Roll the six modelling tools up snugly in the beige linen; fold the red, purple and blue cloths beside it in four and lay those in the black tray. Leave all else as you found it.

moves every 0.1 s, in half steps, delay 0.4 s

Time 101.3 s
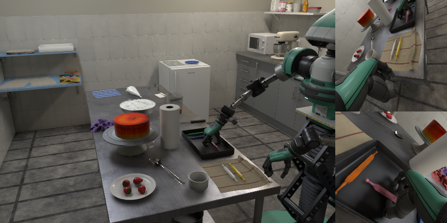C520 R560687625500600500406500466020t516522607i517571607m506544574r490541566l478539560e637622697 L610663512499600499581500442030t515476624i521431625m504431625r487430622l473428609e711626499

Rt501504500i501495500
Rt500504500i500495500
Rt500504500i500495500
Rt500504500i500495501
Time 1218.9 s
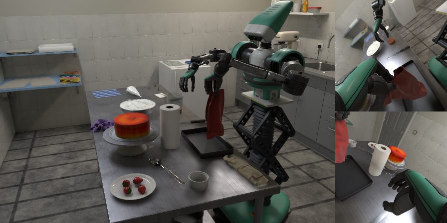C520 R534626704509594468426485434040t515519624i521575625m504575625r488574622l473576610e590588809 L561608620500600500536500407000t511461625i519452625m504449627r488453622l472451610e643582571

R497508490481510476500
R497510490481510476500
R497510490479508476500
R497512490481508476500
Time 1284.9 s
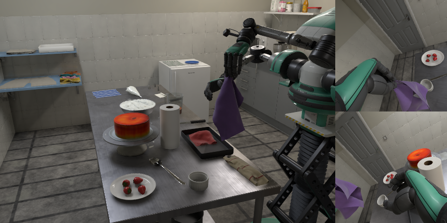C520 R560605604496541409400500504034t515522625i521571625m504571625r488572622l473574610e638574711 L562565545490598486561517577000t516460625i521448626m504454625r487453621l472451609e639537509

R501500469500512500500 L503514499500478500500e500488527
R503500470500512500500 L503512499500478500500
R503500470498512499500 L503514497500480500500
R504502468497512501500 L501514496500480500500e497496524
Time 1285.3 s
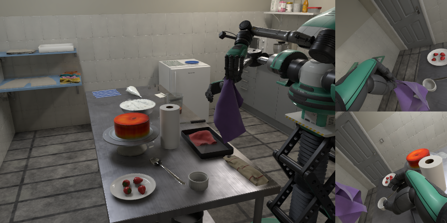C520 R560605596487539409401500514034t515522625i521571625m504571625r488572622l473574610e632578709 L563569545492599485547517587000t516460625i521448626m504454625r487453621l472451609e640533514

R502502467497512501500 L501514496500478500500e500492527
R502502467500512500500 L503512497500478500500
R501500469500510500500 L503512497500480500500
R501502471500508500500 L501512496500484500500e495502515
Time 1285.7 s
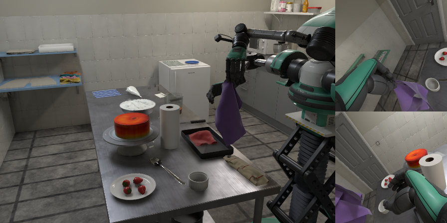C520 R560605590479538410403500522034t515522625i521571625m504571625r488572622l473574610e625583705 L563572544494599484533517593000t516460625i521448626m504454625r487453621l472451609e639532518

R501502477498508499500 L501508496500486500500e499496516
R502500486 L503504499500490500500e501494515
R502498492500504500500 L503502499e501496509
L502502501500498500500
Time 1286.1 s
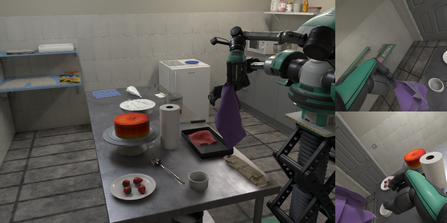C520 R560605584473538411404500529034t515522625i521571625m504571625r488572622l473574610e617588700 L564574543496599483521517596000t516460625i521448626m504454625r487453621l472451609e637532523

hold
R500500500
hold
hold
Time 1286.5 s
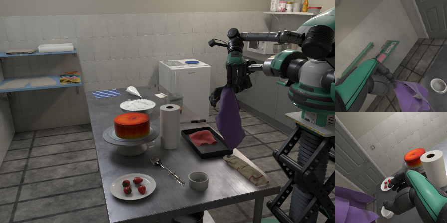C520 R560605581470538412405500532034t515522625i521571625m504571625r488572622l473574610e614590697 L564575543497599483515517597000t516460625i521448626m504454625r487453621l472451609e638532525

hold
hold
hold
hold
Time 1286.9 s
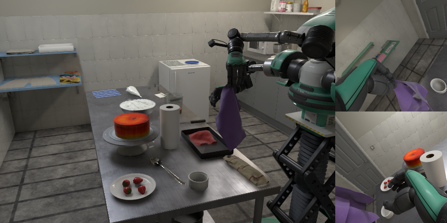C520 R560605581470538412405500532034t515522625i521571625m504571625r488572622l473574610e614590697 L564575543497599483515517597000t516460625i521448626m504454625r487453621l472451609e637532525

hold
hold
hold
hold
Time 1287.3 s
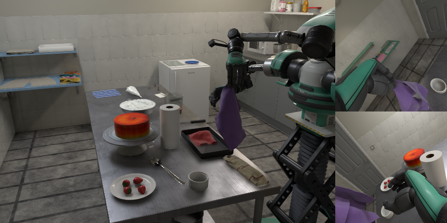C520 R560605581470538412405500532034t515522625i521571625m504571625r488572622l473574610e615590697 L564575543497599483515517597000t516460625i521448626m504454625r487453621l472451609e637532525

hold
hold
hold
R500498494t500502500i500499500r500498500l500501500
R500498487t500504499l500498500
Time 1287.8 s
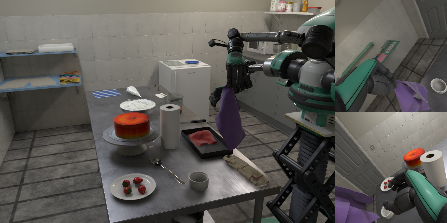C520 R560605581470538412405500532034t515522625i521571625m504571625r488572622l473574610e615590697 L564575543497599483515517597000t516460625i521448626m504454625r487453621l472451609e637532525

R501498477t501508499i500496500m500499500
R501500469t500502500i500499500m500500501
R500500460t500504500i500498500m500499500
R497500455t500496501i500501500m500499500
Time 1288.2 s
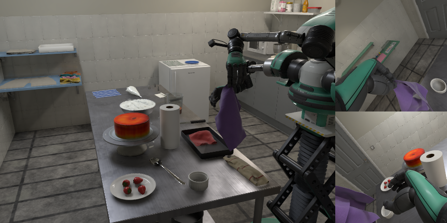C520 R560605580470538412405500533032t515524624i521571625m504571625r488570622l473574610e613591696 L564575543497599483515517597000t516460625i521448626m504454625r487453621l472451609e637532525

R496500455t500497500
R496502459
R494502465
R493504470499498502500
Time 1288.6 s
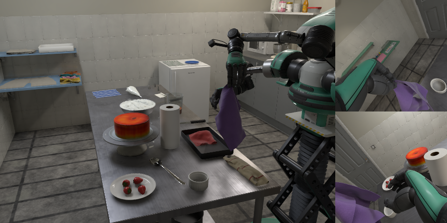C520 R560605572470538412405500532026t515528624i521569625m504570625r488570622l473572610e607595689 L564575543497599483515517597000t516460625i521448626m504454625r487453621l472451609e637532525

R492504472
R493506477500500500500e485504474
R494504479
R493502483
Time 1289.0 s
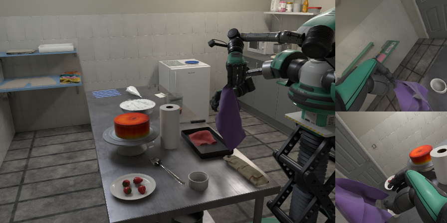C520 R558606564470538412405500532030t515525624i521569625m504570625r488570622l473572610e602599682 L564575543497599483515517597000t516460625i521448626m504454625r487453621l472451609e637532525

R493500487
R496500492
hold
R500500500
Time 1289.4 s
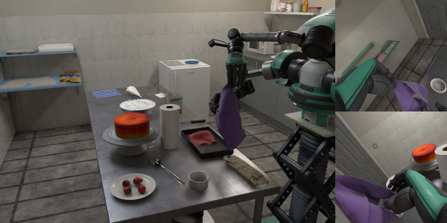C520 R557607560470538412405500532030t515525624i521569625m504570625r488570622l473572610e600600678 L564575543497599483515517597000t516460625i521448626m504454625r487453621l472451609e637532525

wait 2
Rt500504500i500495500m500495500r500495500l500495499
hold
Rt500504500i500495500m500495500r500494500l500495500
Rt500504500i500495500m500495500r500494500l500496500
Ri500495500m500495500r500494500l500495500
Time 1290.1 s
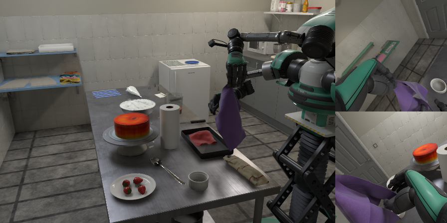C520 R556607559470538412405500532030t515525624i521569625m504570625r488570622l473572610e599600676 L564575543497599483515517597000t516460625i521448626m504454625r487453621l472451609e637532525

Rt500503500i500495500m500495500r500494500l500495500
Rt500503500i500495500m500495500r500494500l500495500
Rt500504500i500495500m500495500r500494500l500495500
Rt500504500i500494500m500495500r500494500l500495500
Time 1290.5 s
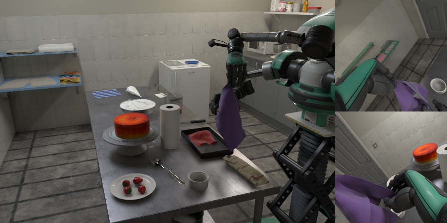C520 R556607559470538412405500532018t515530624i521562626m504563625r488562622l472565609e599600676 L564575543497599483515517597000t516460625i521448626m504454625r487453621l472451609e637532525

Rt500504500i500494500m500495500r500494500l500495500
Rt500504500i500494500m500495500r500494500l500495500
Rt500504500i500494499m500495500l500495500
Rt500504500i500495499m500495500r500497499l500495500
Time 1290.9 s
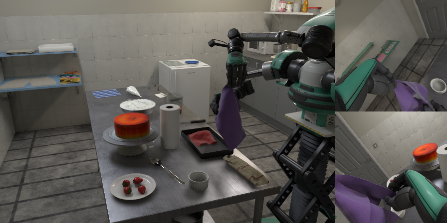C520 R556607559470538412405500532006t515534624i521555626m504556625r488553622l472558609e599600676 L564575543497599483515517597000t516460625i521448626m504454625r487453621l472451609e637532525

Rt499505500m500495500
Rt500507500
Rt500506498m500497498
Rt501513495i499492497m501495497
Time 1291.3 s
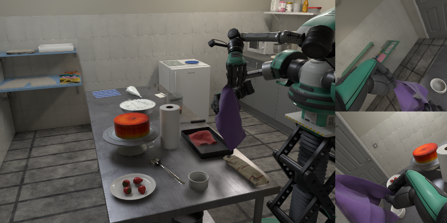C520 R556607559470538412405500532000t515537625i522551626m504551626r488548622l472552609e599600676 L564575543497599483515517597000t516460625i521448626m504454625r487453621l472451609e637532525

Rt501519492i498488495m501493496
Rt502521492i498487495
hold
hold
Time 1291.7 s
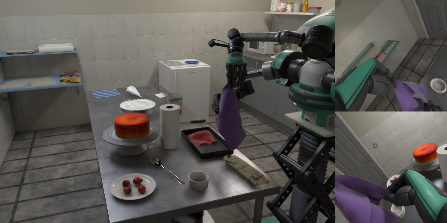C520 R556607559470538412405500532000t515538625i522551626m503549626r488547621l472549609e599600676 L564575543497599483515517597000t516460625i521448626m504454625r487453621l472451609e637532525

Rm501494497
hold
hold
hold
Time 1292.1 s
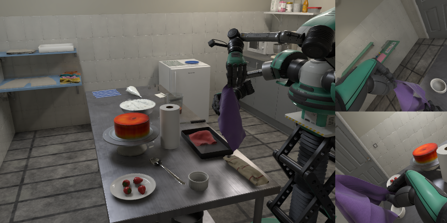C520 R556607559470538412405500532000t516538625i523550626m504548626r488547621l472549609e599600676 L564575543497599483515517597000t516460625i521448626m504454625r487453621l472451609e637532525

hold
hold
hold
R500494500500498500500 L501496496500502500500
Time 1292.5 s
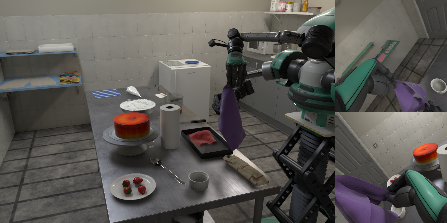C520 R556607559470538412405500532000t516538625i523550626m504548626r488547621l472549609e599600676 L564575543497599483515517597000t516460625i521448626m504454625r487453621l472451609e637532525

R500486500502494501500 L502492494500506500500
R501476503504490499500 L504484489500508500500
R503470503507488498500 L507480483500512500500
R503460505509484499500 L509476480500516500500
R501452504509478499500 L510472476500520500500
R501448503509476499500e502454520 L510468474500522500500
R503448503509478499500 L512468476500520500500
